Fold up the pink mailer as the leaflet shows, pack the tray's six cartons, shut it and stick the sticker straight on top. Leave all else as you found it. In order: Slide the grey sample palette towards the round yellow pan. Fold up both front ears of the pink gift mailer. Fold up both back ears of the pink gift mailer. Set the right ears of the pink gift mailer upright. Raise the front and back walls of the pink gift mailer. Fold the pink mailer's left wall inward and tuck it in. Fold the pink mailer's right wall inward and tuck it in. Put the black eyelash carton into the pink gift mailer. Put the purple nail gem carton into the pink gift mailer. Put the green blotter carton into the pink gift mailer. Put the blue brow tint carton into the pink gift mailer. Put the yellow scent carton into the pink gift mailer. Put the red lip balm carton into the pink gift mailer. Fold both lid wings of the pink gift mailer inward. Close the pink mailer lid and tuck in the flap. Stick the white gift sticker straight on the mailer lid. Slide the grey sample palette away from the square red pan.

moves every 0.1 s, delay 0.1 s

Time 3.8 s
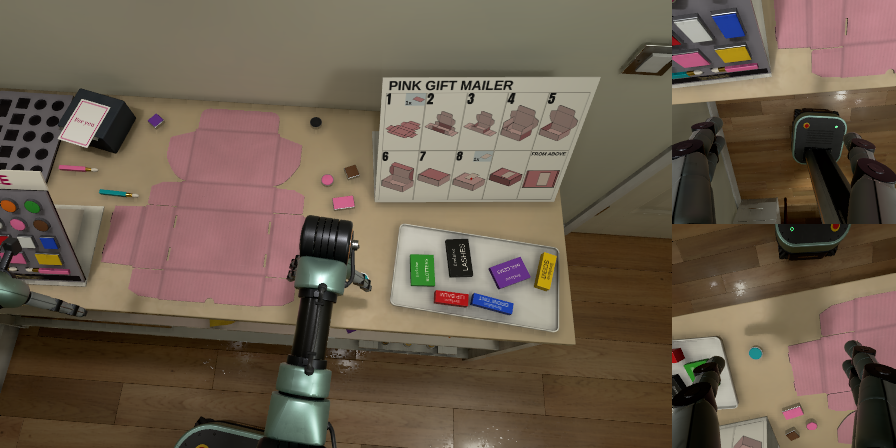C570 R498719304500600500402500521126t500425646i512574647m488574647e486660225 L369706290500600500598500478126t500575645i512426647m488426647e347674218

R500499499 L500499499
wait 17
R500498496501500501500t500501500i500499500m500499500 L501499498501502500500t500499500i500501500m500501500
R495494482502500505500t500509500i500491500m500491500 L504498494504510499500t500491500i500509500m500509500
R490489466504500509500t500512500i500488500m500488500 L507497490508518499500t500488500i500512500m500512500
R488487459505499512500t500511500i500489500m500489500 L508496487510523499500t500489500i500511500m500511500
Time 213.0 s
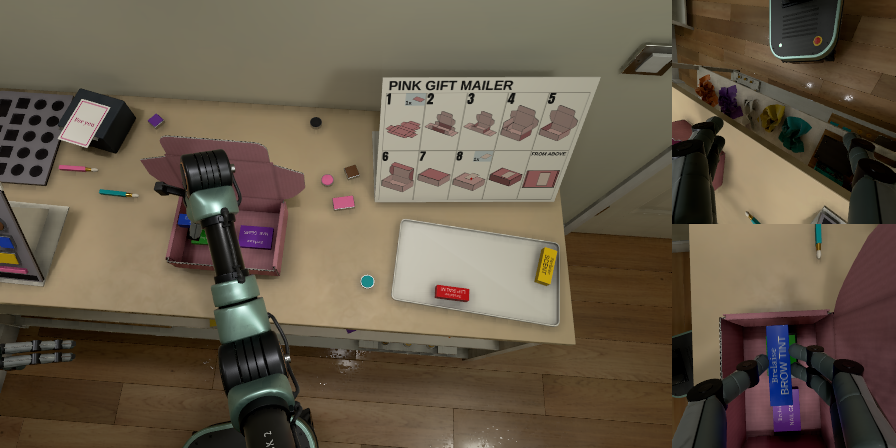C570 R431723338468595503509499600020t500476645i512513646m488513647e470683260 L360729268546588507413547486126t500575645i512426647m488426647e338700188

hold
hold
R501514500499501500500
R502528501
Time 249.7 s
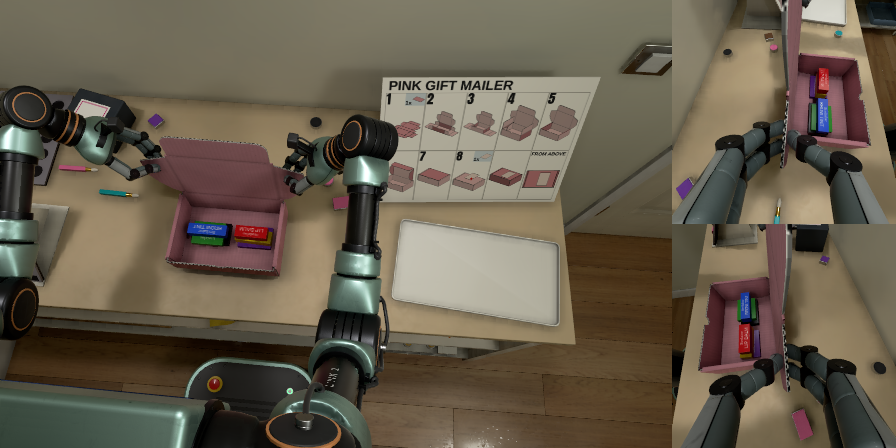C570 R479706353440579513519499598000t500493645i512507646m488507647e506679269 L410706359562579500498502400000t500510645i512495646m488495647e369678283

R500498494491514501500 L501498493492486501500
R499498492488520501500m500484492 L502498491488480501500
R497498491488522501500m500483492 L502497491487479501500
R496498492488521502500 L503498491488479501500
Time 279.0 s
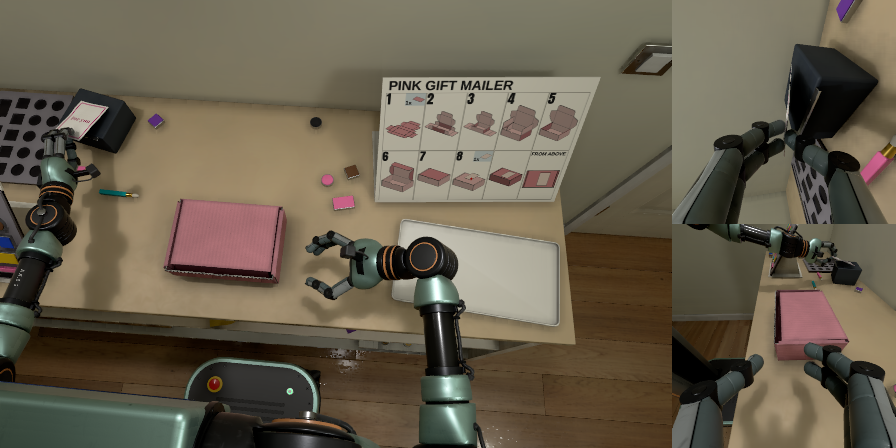C570 R492713309416554512510494599044t500469645i512530646m488530647e538674223 L352724385482521596503598479000t500508645i512494646m488494647e361687253

L502482489496500499500
L503480485495500499500
L503480484495501499500
L504479481494501499500
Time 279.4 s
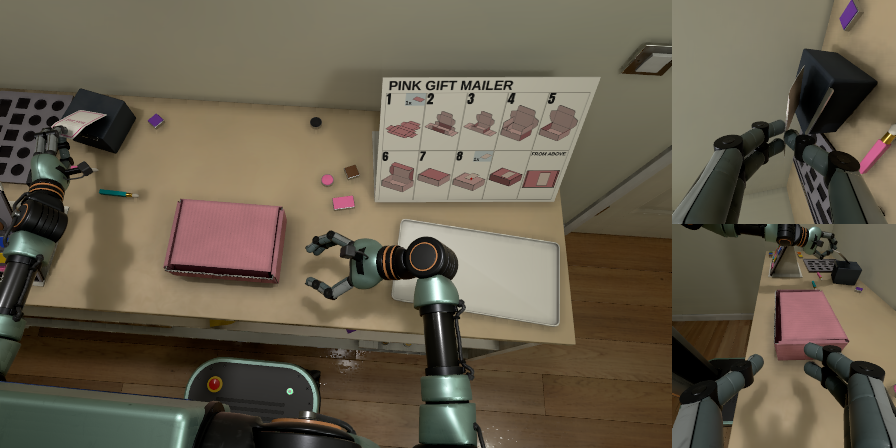C570 R492713309416554512510494599044t500469645i512530646m488530647e538674223 L353717381482527595504596473000t500508645i512494646m488494647e358687248

L505479472494500499500
L506480461494500499500
L508481453494500499500
L508484455495500499500
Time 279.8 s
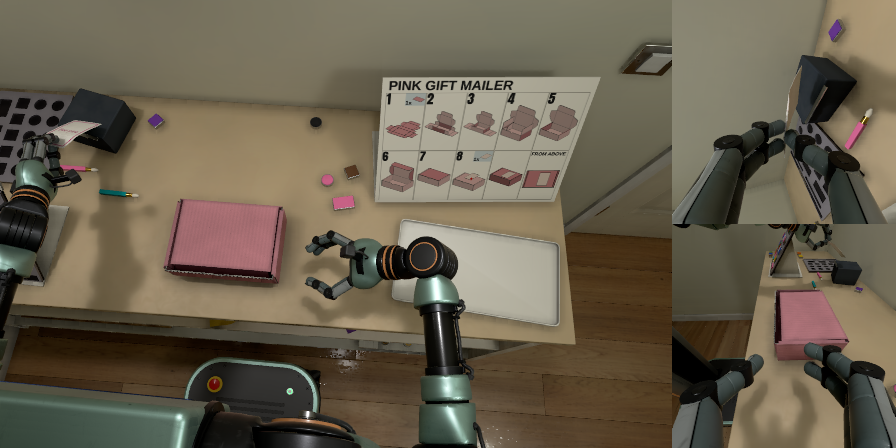C570 R492713309416554512510494599044t500469645i512530646m488530647e538674223 L355708369483536592505593464000t500508645i512494646m488494647e354686237

L504491472
hold
L499500500
hold
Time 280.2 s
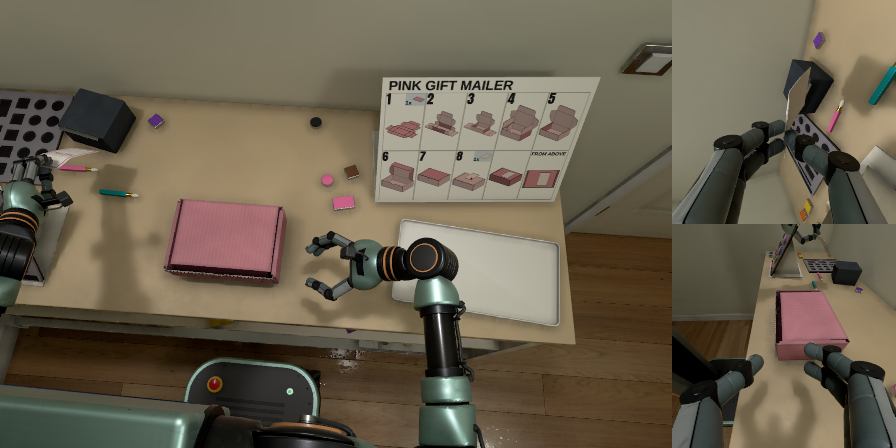C570 R492713309416554512510494599044t500469645i512530646m488530647e538675223 L357704357483540590505592460000t500508645i512494646m488494647e351684227

B500499500
B499493500
B497483500
B495472500
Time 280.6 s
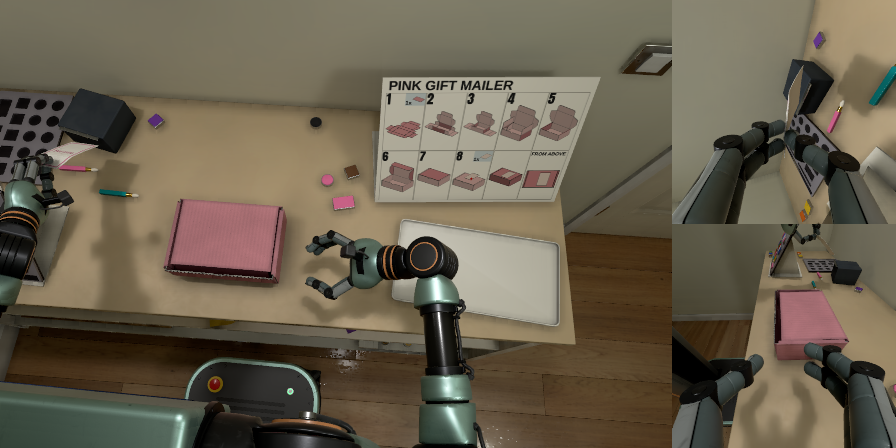C570 R492713309417554512510494599044t500469645i512530646m488530647e539675223 L358704357483540590506592460000t500508645i512494646m488494647e352684227

B493461499
B492452499
B490445499
B489439500
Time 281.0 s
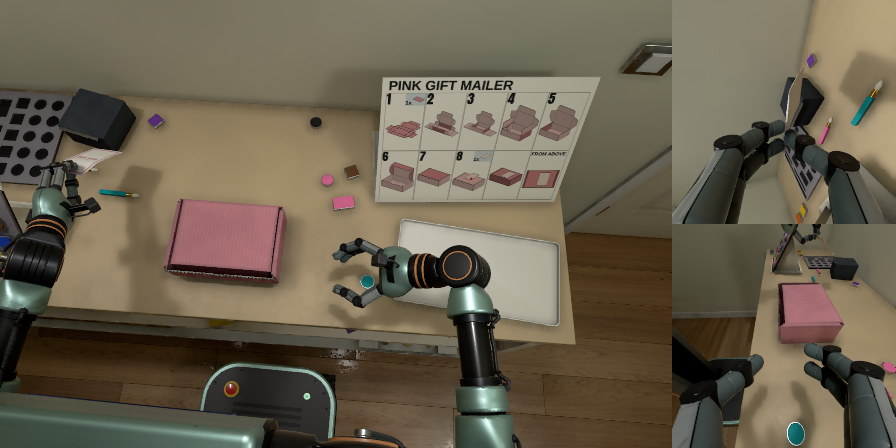C570 R508713305417554512510494599044t500469645i512530646m488530647e554674218 L373704353484540590506592460000t500508645i512494646m488494647e368684222

B488435500
B489435499
B489434499
B489437499
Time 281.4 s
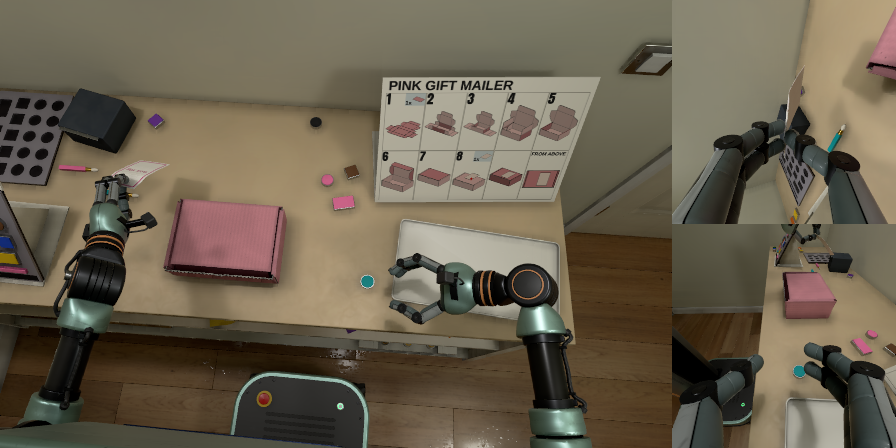C570 R534713297417554512511494599044t500469645i512530646m488530647e581674211 L400704345484540590505592460000t500508645i512494646m488494647e394684215

B489442499
B490448499
B493457500
B494466500
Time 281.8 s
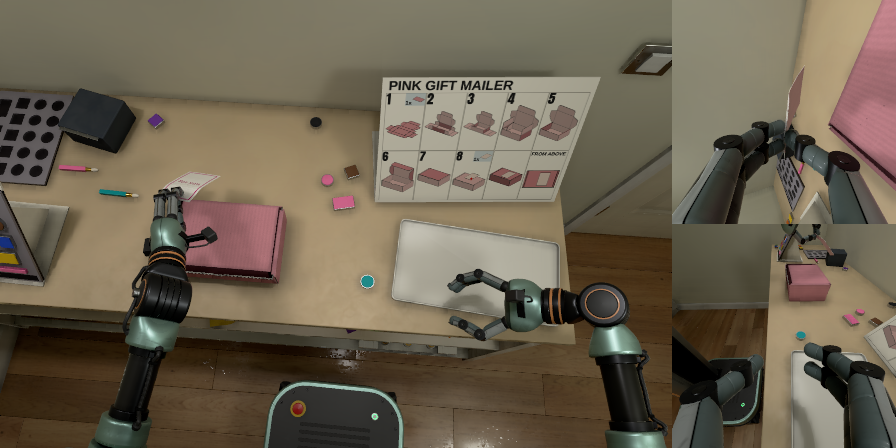C570 R561713290416553512511494599044t500469645i512530646m488530647e606675204 L427704338484540590505592460000t500508645i512494646m488494647e419684209

R497499500500500500500 B496476500
R497499500 B498487500
hold
hold
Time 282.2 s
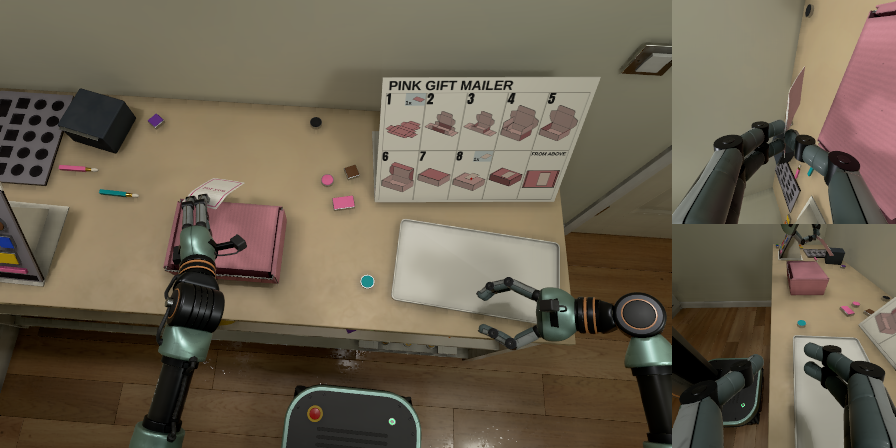C570 R571713287416553512511494599044t500469645i512530646m488530647e617675201 L437704335484540590505592460000t500508645i512494646m488494647e430684206

hold
hold
hold
L505500491498497504500
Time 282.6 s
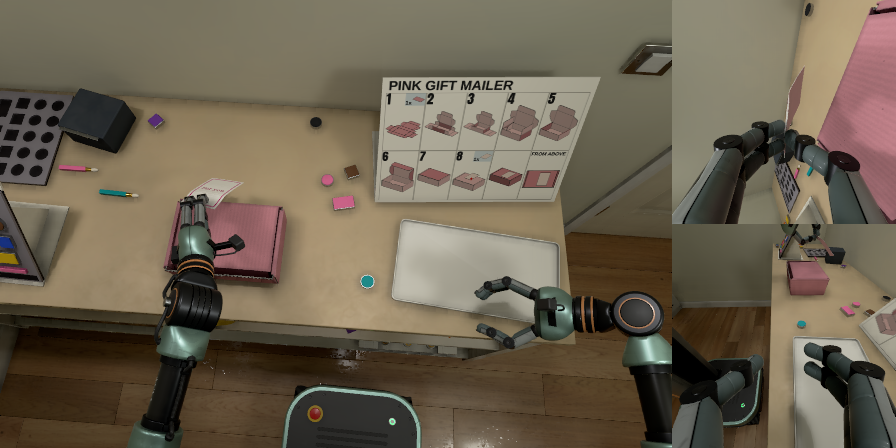C570 R570713287416553512511494599044t500469645i512530646m488530647e617675201 L436704336484540590505592460000t500508645i512494646m488494647e430684206

L508503484496493508500
L510503481495491509500
L510502481495491510500
L510502482495491510500
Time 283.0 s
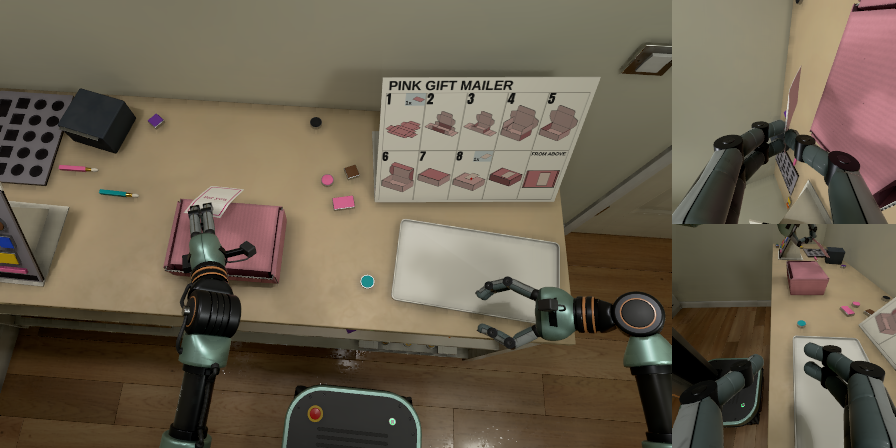C570 R571713287416553512511494599044t500469645i512530646m488530647e617675201 L439705330473543586501590456000t500508645i512494646m488494647e444686202

L509503482495492509500
L505502488497495506500
L501500495499498502500
L499500499
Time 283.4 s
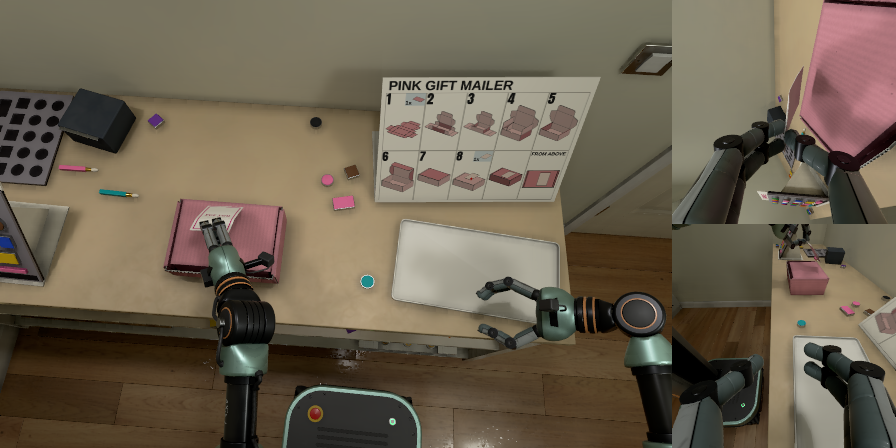C570 R571713287416553512511494599044t500469645i512530646m488530647e617675201 L443707323458544580494586450000t500508645i512494646m488494647e464685198

hold
hold
hold
L498508499500501499500
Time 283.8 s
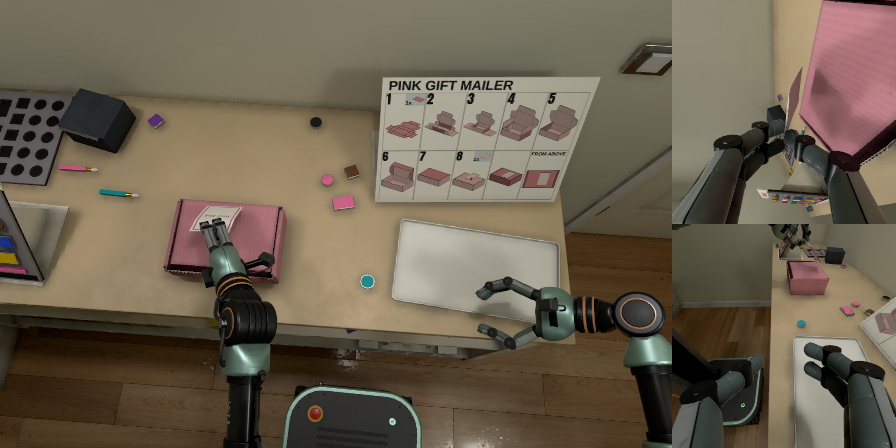C570 R571713287416553512511494599044t500469645i512530646m488530647e617675201 L442707323458544580495586450000t500508645i512494646m488494647e465685198

L497516499500502499500
L497520498500503499500
L497519498500502499500
L498517496499501499500
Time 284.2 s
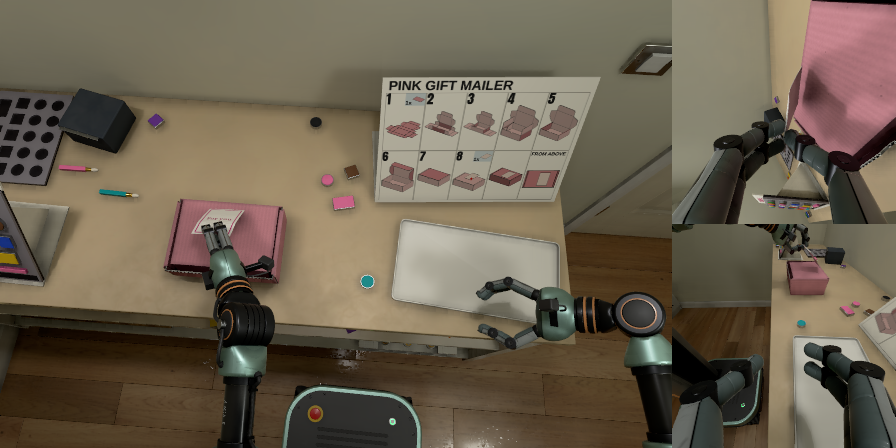C570 R571713287416553512511494599044t500469645i512530646m488530647e617675201 L442712323460544581494586450000t500508645i512494646m488494647e461685198

L500513494
L500512494498500500500
L499513494497500500500
L499511494495500500500
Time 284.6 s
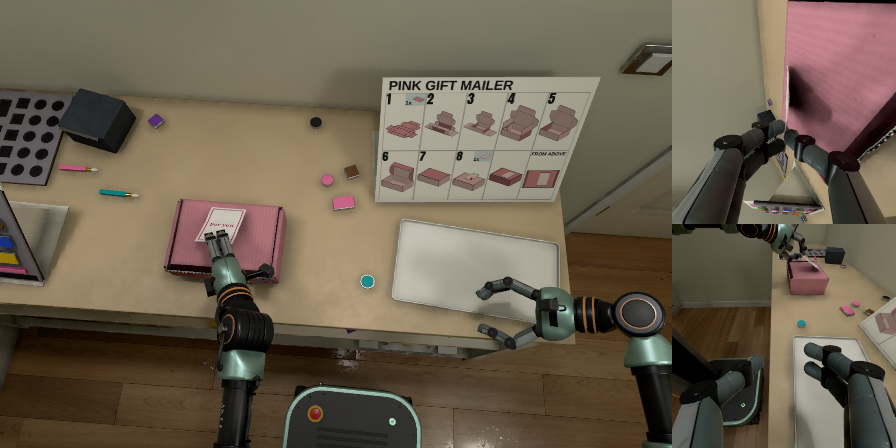C570 R571713287416553512511494599044t500469645i512530646m488530647e617675201 L442719322461546580494585448000t500508645i512494646m488494647e459685196

L499510493493500500500
L499509493491500500500
L499509494489500501500
L499510496486500501500
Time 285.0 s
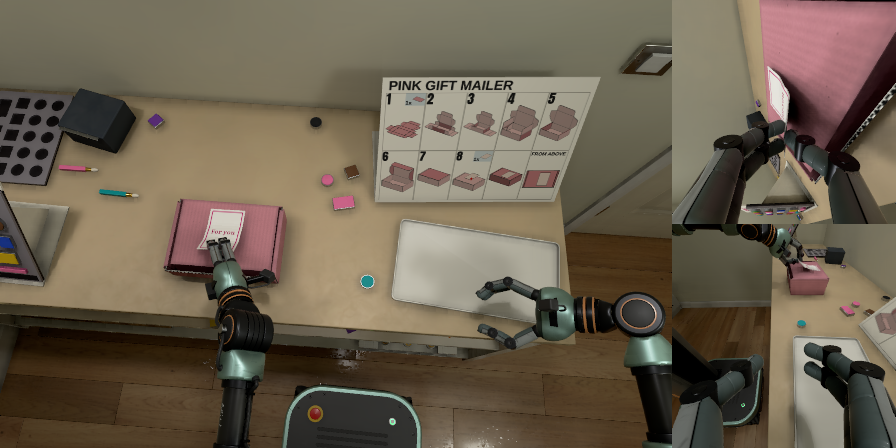C570 R571713287416553512511494599044t500469645i512530646m488530647e617675201 L441724319461553575494580440000t500508645i512494646m488494647e458685197

L499510497485500501500
L499506498489500501500
hold
hold
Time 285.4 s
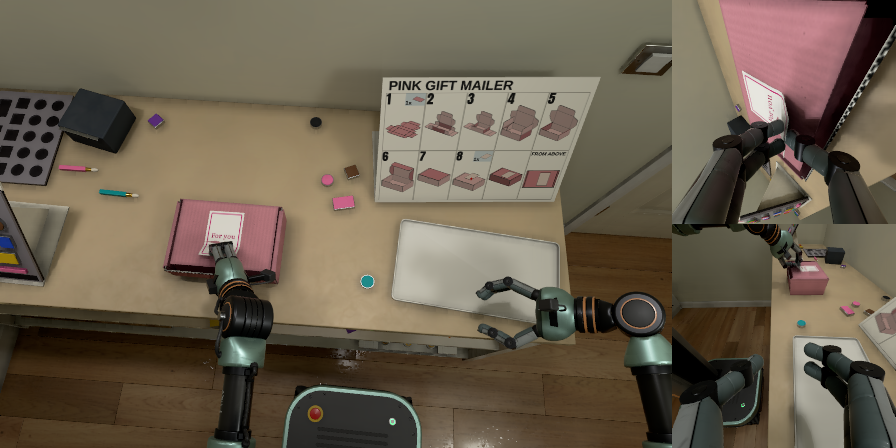C570 R571713287416553512511494599044t500469645i512530646m488530647e617675201 L441728318460566564492567426000t500508645i512493647m488495646e459686202

hold
L499497505490500501500t500496498i500503499m500501499
L499494510479500502500t500499500i500501500m500501500
L500496511474500502500t500501500i500499500m500499500
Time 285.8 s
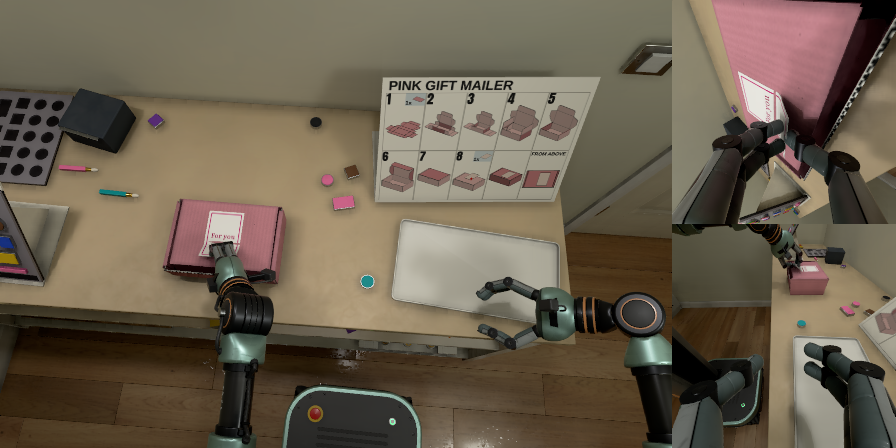C570 R571713287416553512511494599044t500469645i512530646m488530647e617675201 L441728318459569560492562422000t500508645i512492647m488495646e459687205

L500500509473500502500t500503500i500498500m500498500
L500502507473500502500t500504500i500497500m500496500
L500502506473500502500t500504500i500496500m500495500
L500503505473500502500t500508499i500491499m500489500
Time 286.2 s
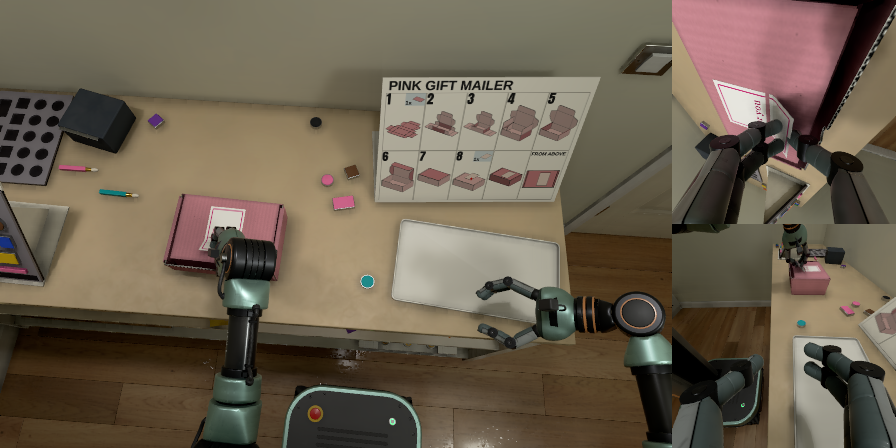C570 R571713287416553512511494599044t500469645i512530646m488530647e617675201 L441727321457585530490528405005t500513646i512489647m488493646e460688226

L499503505474500501500t500508499i500492499
L499503502483499501500t500507499i500494499
hold
L499501497499500500500t500502500m500501500
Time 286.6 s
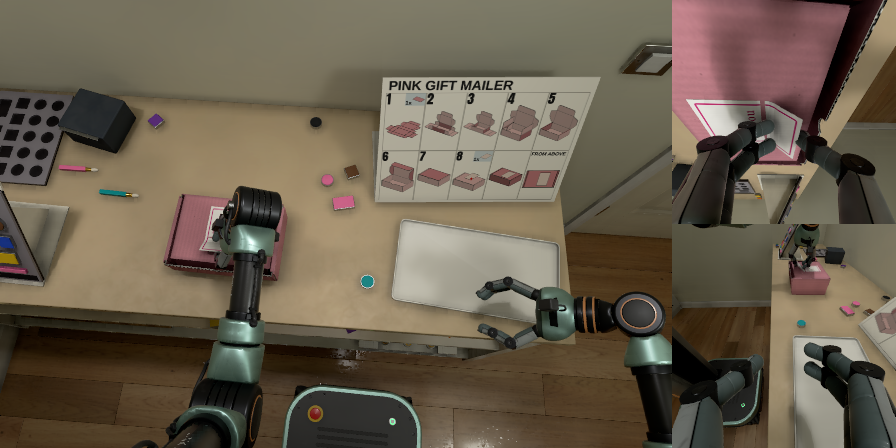C570 R571713287416553512511494599044t500469645i512530646m488530647e617674201 L442728323454589500490495401021t500520645i512482645m488483646e460685245

Lt500497499i500501500m500504499
Lt500496499
hold
Lt500498500i500501501m500499500
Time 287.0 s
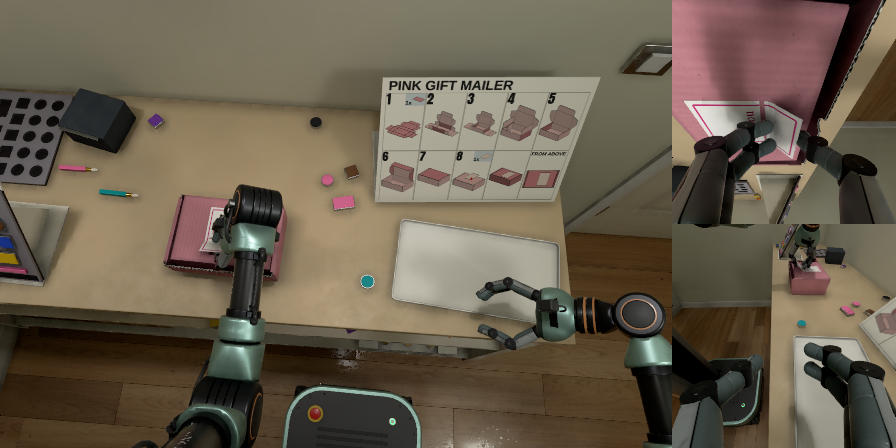C570 R571713287416553512511494599044t500469645i512530646m488530647e617674200 L442728323454589500490494401020t500520644i512481645m488485646e460685245

Lt500506501i500494501m500491501
Lt500515501i500486501m500481501
Lt500518501i500482501m500479501
Lt500518501i500480502m500485500
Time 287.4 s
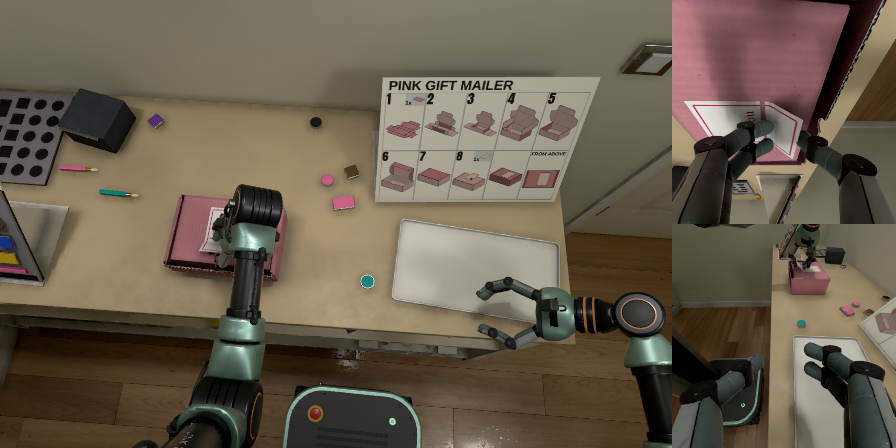C570 R571713287416553512511494599044t500469645i512530646m488530647e617674201 L442728323454589499490494401026t500523645i512480645m488478646e460685245

Lt500516500i500479502
Lt500511500i500480502
Lt500501500i500482502
L499501502499500500500t500497500i500484502
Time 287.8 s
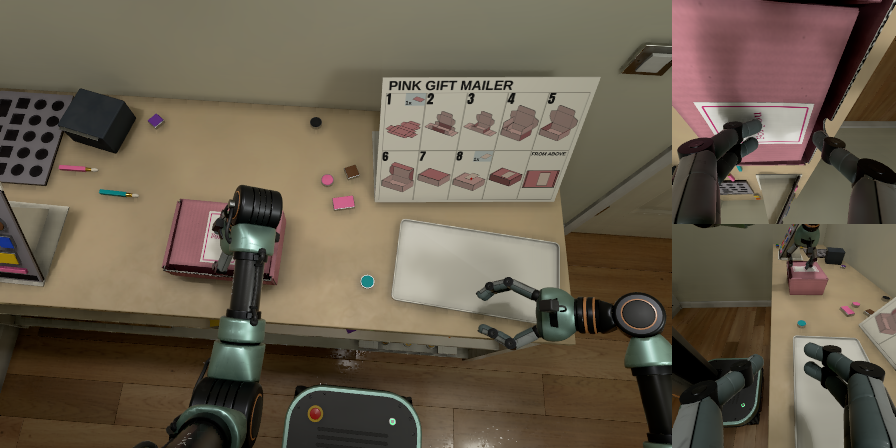C570 R571713287416553512511494599044t500469645i512530646m488530647e617674201 L442728322454589499490494401059t500541645i512467645m488464647e460685245

L499501503497500500500
L499501504496500500500i500486501
L499502505495500500500i500487501
L499501505497500498500
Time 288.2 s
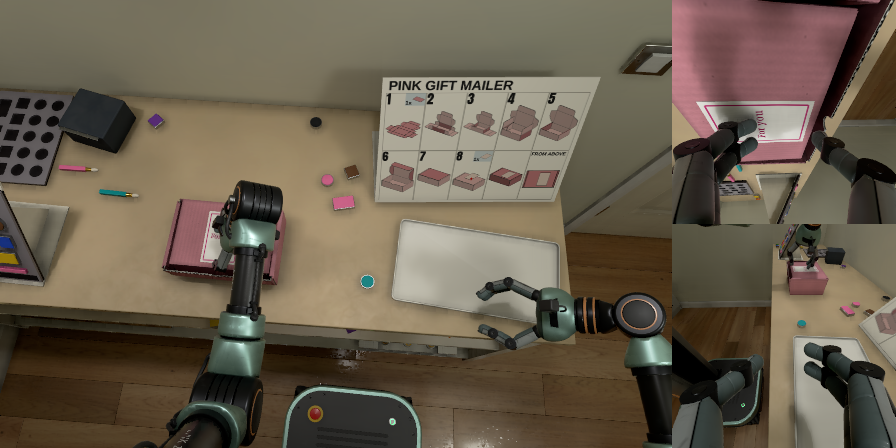C570 R571713287416553512511494599044t500469645i512530646m488530647e617675201 L442727323454589497490492401059t500539645i512463646m488463647e460684247

L498499506501500493500
L497496507503499489500
L497493507504499487500i500493501
L498491505504499489500i500504500
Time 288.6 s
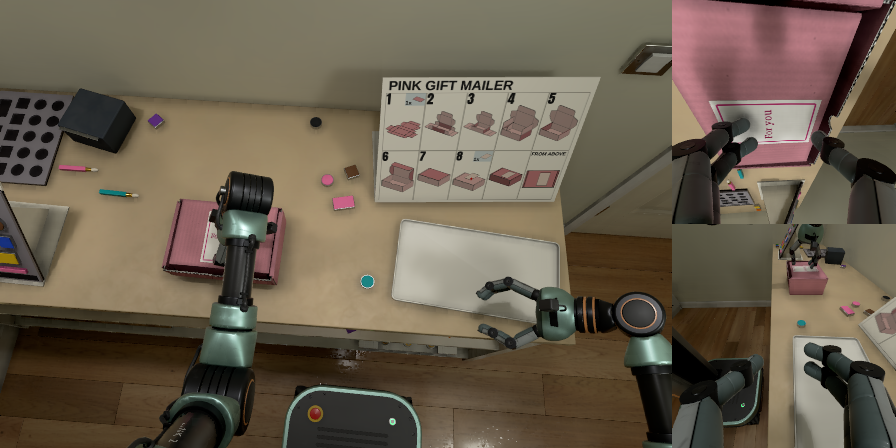C570 R571713287416553512511494599044t500469645i512530646m488530647e617675201 L442726326462593496490492401064t500539645i512453647m488463647e456684250

Li500510500
L499498499501500498500i500511499
L500499499
hold
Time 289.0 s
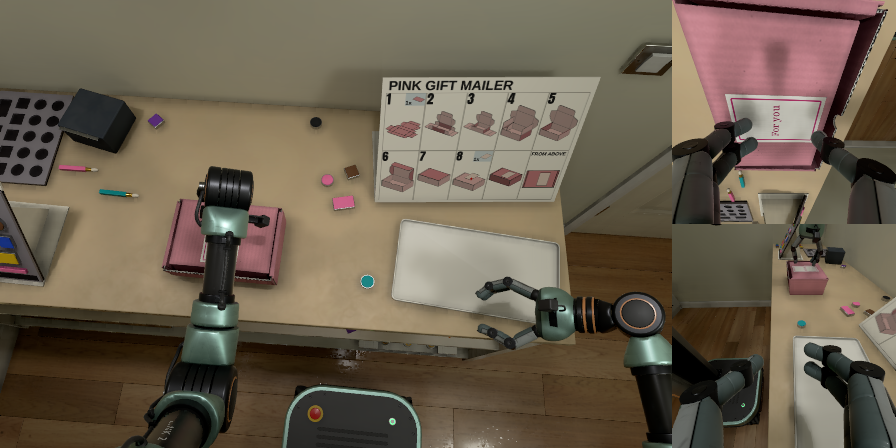C570 R571713287416553512511494599044t500469645i512530646m488530647e617674200 L442725327472596499490496401060t500539645i512459647m488463647e451684250

L499500500501500496500t500507500i500495500m500493500
L498502501502501489500i500494500
L497504502502501483500
L497505502502501481500t500502500
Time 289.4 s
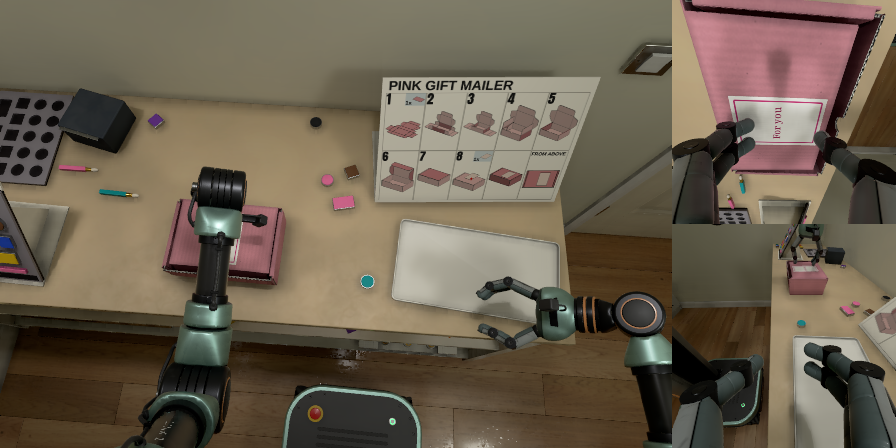C570 R571713287416553512511494599044t500469645i512530646m488530647e617674200 L442725328479598501489499401067t500543645i512459646m488459647e447683250

L498506501502501484500
L500508500502501491500
L500507499501500497500
L501504499
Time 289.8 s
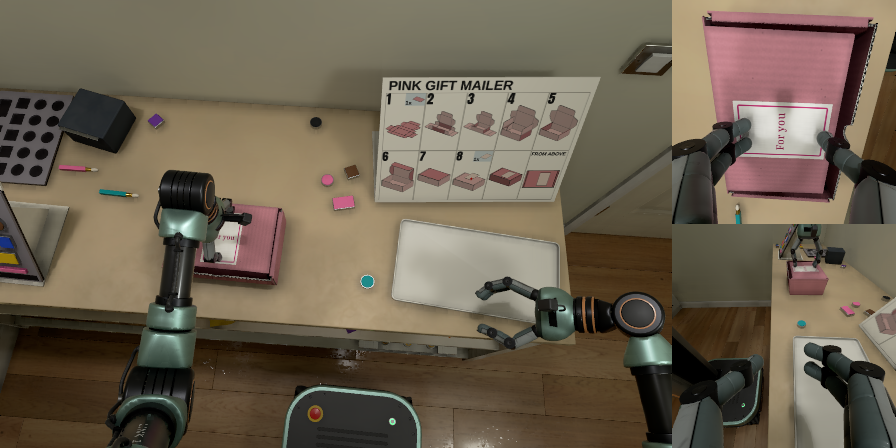C570 R571713287416553512511494599044t500469645i512530646m488530647e617674200 L441728328500600503488503401072t500545645i512457646m488457647e436682249

hold
hold
hold
L499501500
L500502501
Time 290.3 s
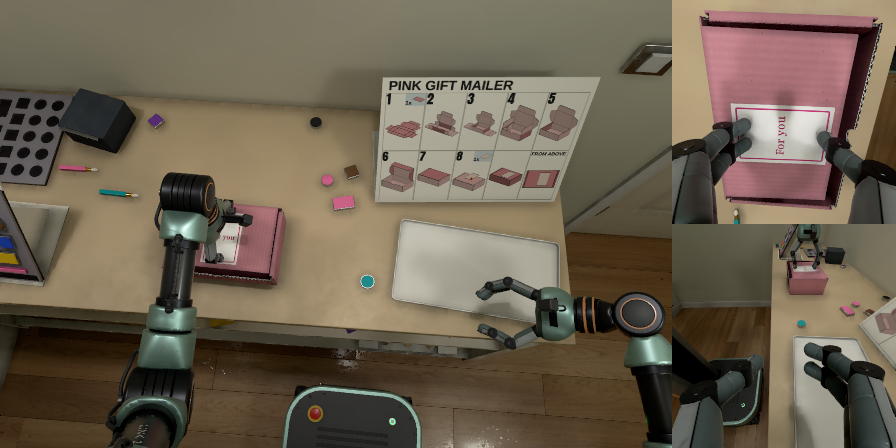C570 R571713287416553512511494599044t500469645i512530646m488530647e617674200 L442729328500600503488503401072t500545645i512457646m488457647e436682249

L500503502m500499500
L500504503
hold
L499504501t500498501i500498501m500497501
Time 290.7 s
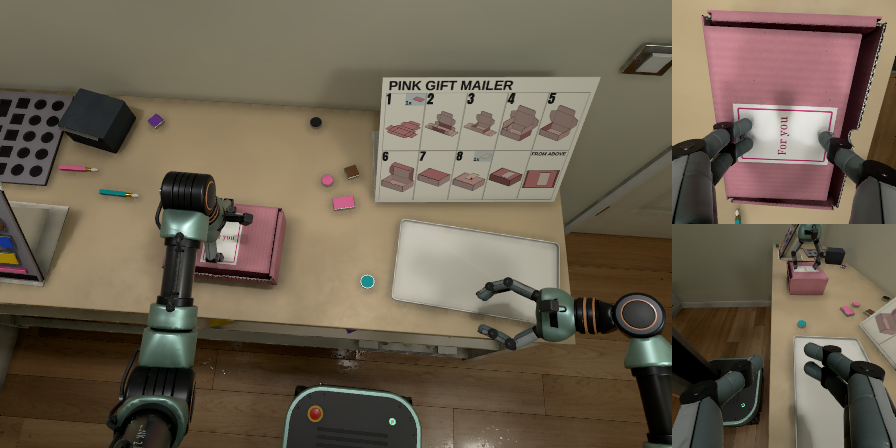C570 R571713287416553512511494599044t500469645i512530646m488530647e617674201 L442729329500600504488504401072t500547645i512458646m488458646e436682250

Lt500497501i500497501m500496501
hold
L499504500499500500500t500496500i500496501m500495501
Li500496501m500495501
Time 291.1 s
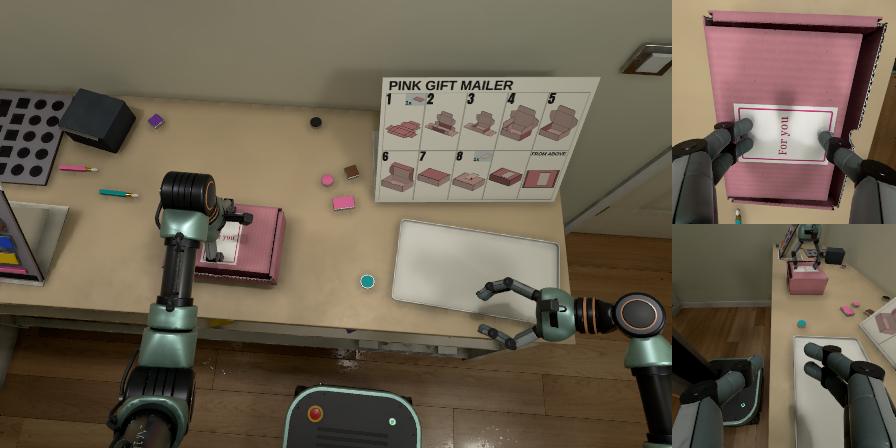C570 R571713287416553512511494599044t500469645i512530646m488530647e617675201 L442729329500600504488504401072t500547646i512458646m488458646e436682250

Lt500497500i500495501m500494501
Lt500499500
L499504499501500500500t500500499i500494500m500494500
L499504499502500500500t500501500i500494500m500494500
L499503498502500500500m500497500
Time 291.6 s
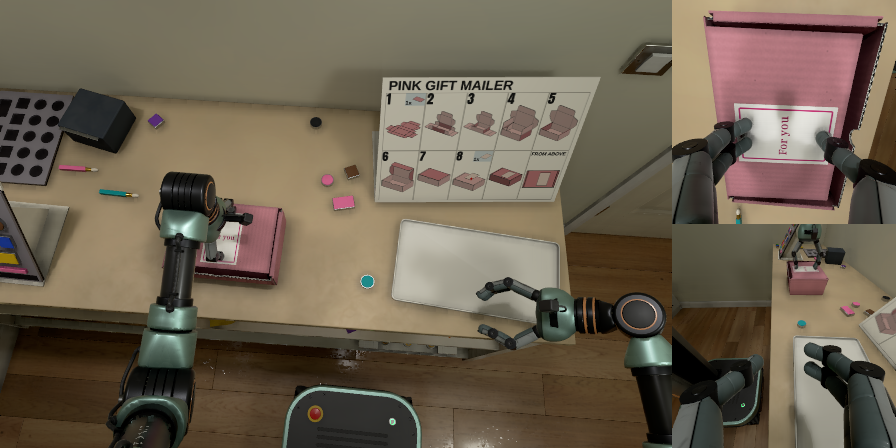C570 R571713287416553512511494599044t500469645i512530646m488530647e617675201 L442729329500600505488505401072t500544645i512456647m488455647e436682249

L499503497503500499500i500501500m500502500
L499503497i500503500m500503500
Lm500503500
Lm500502500
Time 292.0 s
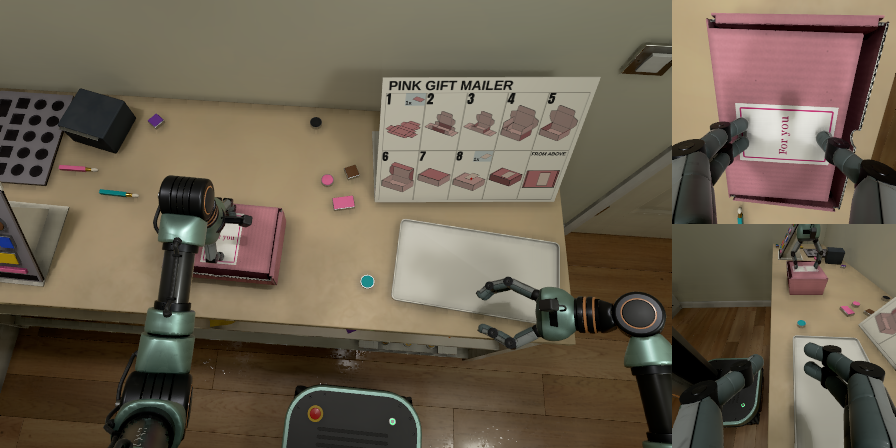C570 R571713287416553512511494599044t500469645i512530646m488530647e617675201 L442729329501600507488507401073t500544645i512454647m488454647e435682247

hold
L500501498t500502501
L499485496502500500500
L499467493504500500500
L498459485507500500500
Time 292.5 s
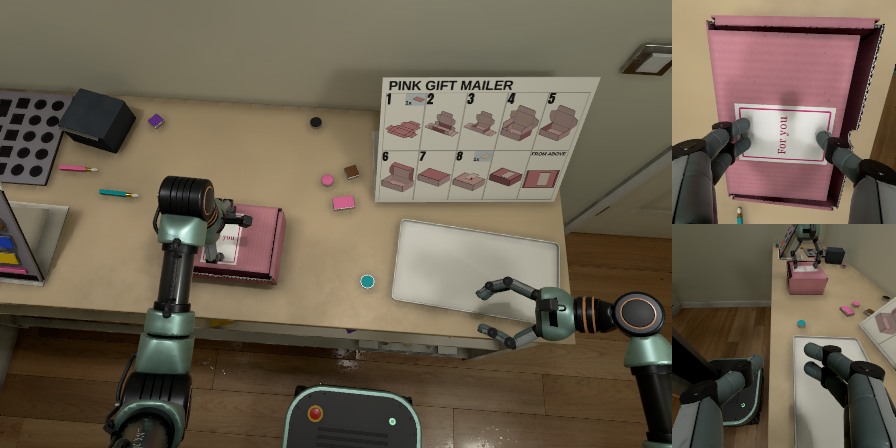C570 R571713287416553512511494599044t500469645i512530646m488530647e617675201 L442727329501600508488508401073t500545646i512455647m488456647e434682247

L497462475509500499500
L496467469510500498500
L496469467511500498500
L496471468511500499500
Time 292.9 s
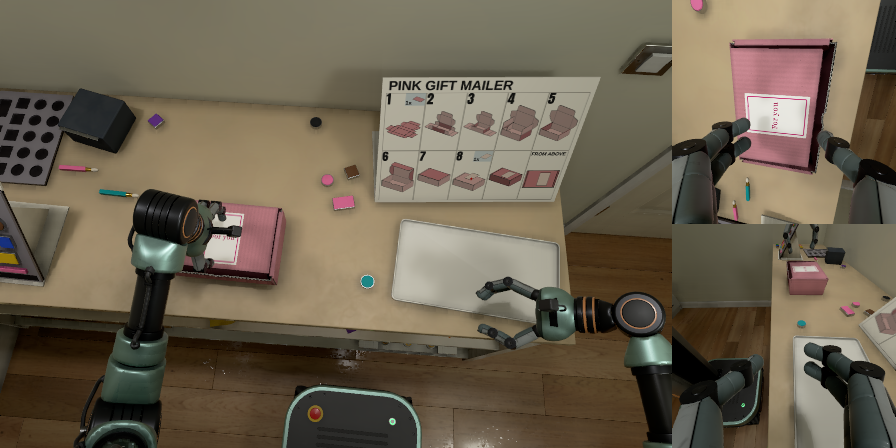C570 R571713287416553512511494599044t500469645i512530646m488530647e617674200 L441711320502598520488520403073t500546646i512455647m488456647e422681236

L497473471510500499500
L499481480507500499500
hold
L501499499500500499500
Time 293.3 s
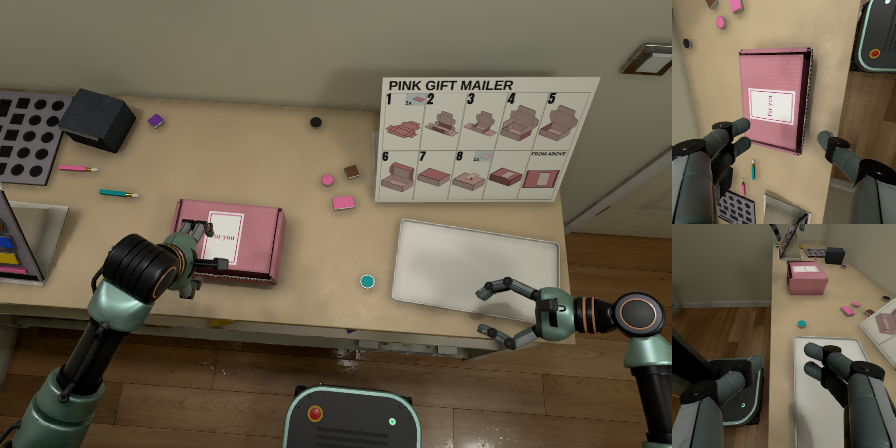C570 R571713287416553512511494599044t500469645i512530646m488530647e617675201 L440700308503594535489535407073t500546646i512455647m488456647e400668224

L500500500
hold
hold
hold
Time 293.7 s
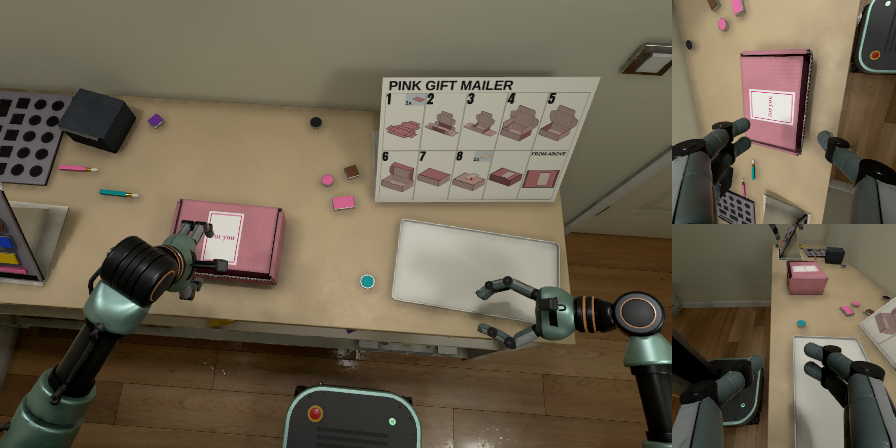C570 R571713287416553512511494599044t500469645i512530646m488530647e617675201 L440700308504594534489535407073t500546646i512455647m488456647e398667224

L500499499
L494501500499501502500t500495500i500506500m500505500
L474507503496502508500t500497500i500501500m500501500
L455512505493503514500t500497499i500503499m500503499
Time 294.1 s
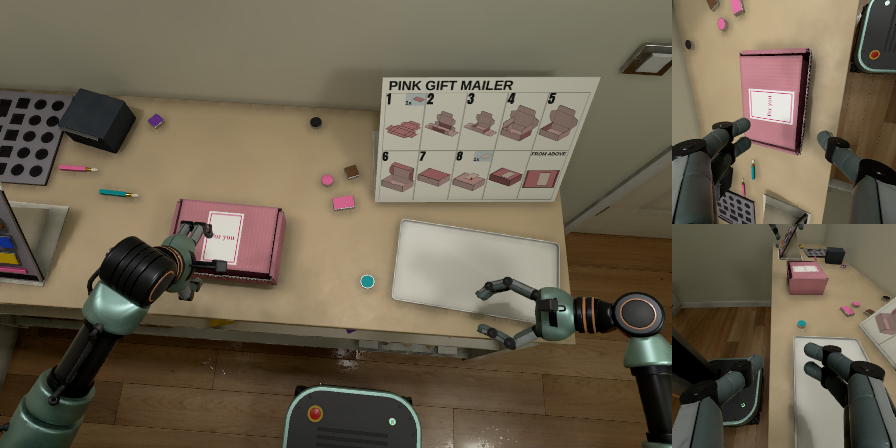C570 R571713287416553512511494599044t500469645i512530646m488530647e617675201 L439700308503594534488534407072t500545646i512456647m488456647e398666224

L446515506491504516500t500497500i500504500m500504500
L445515506491505517500t500495500i500505500m500505500
L447513506491504517500t500495500i500505500m500505500
L447513506491504517500t500495500i500505500m500505500
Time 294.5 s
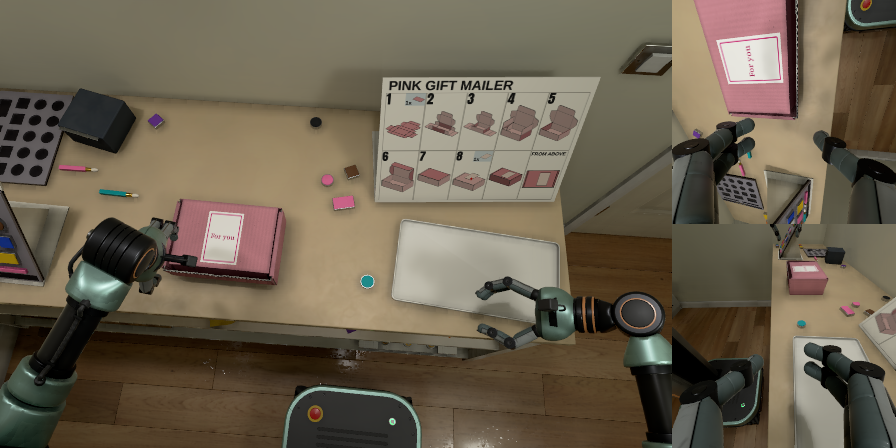C570 R571713287416553512511494599044t500469645i512530646m488530647e617675201 L417706311484596523477519405062t500540646i512461647m488461647e394663227

L446513506490504516500t500497499i500503500m500503500
L446513506490504516500i500501500m500501500
L445513506490504516500t500497500i500502500m500502500
L446513506490504516500t500499500i500501500m500501500
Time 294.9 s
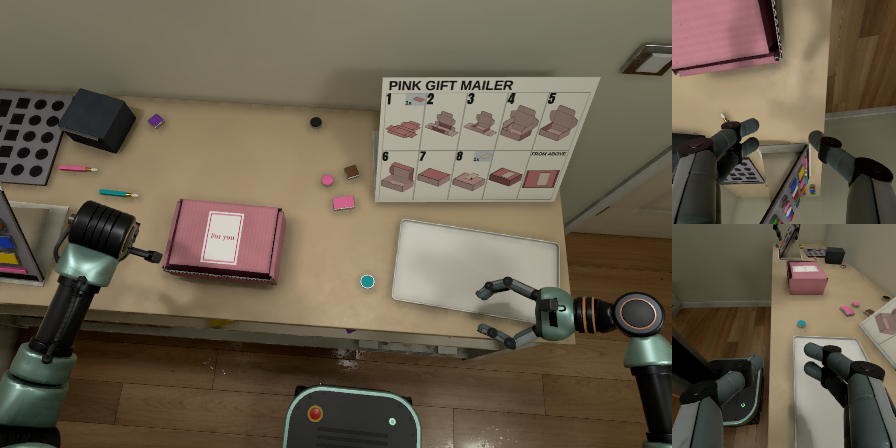C570 R571713287416553512511494599044t500469645i512530646m488530647e617674201 L393712314462592511469498405054t500536645i512465647m488465647e397665232

L446514506489504516500
L446515505489503516500
L446515505489503516500
L454513505490503514500
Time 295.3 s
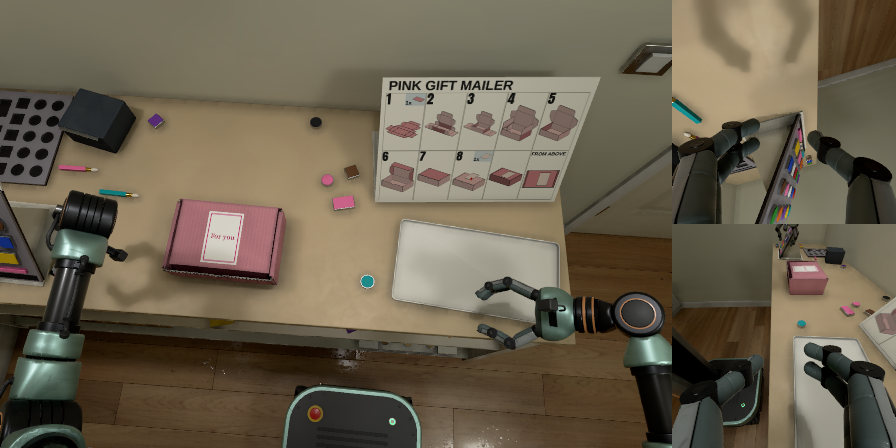C570 R571713287416553512511494599044t500469645i512530646m488530647e617674201 L369718317443582499467475409052t500534645i512466647m488465647e402668239

L474507503
L492502500499501503500
hold
hold
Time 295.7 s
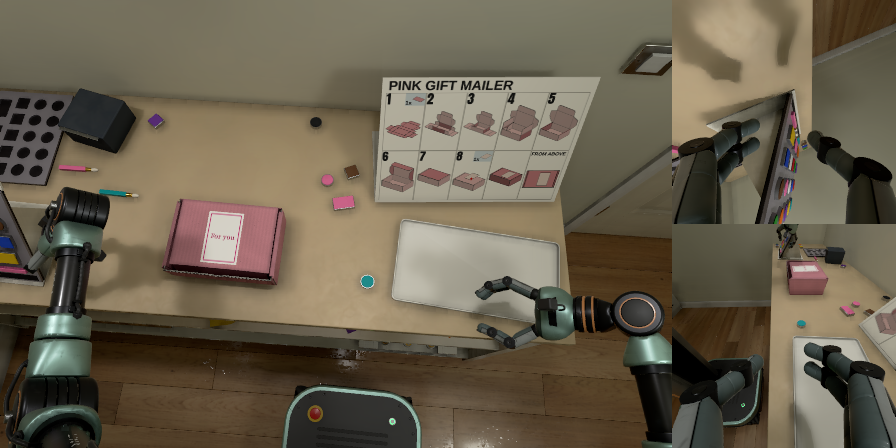C570 R571713287416553512511494599044t500469645i512530646m488530647e617674200 L356722318433574493468463413052t500535645i512466647m488465647e406669245

hold
hold
L501499500
L501499500
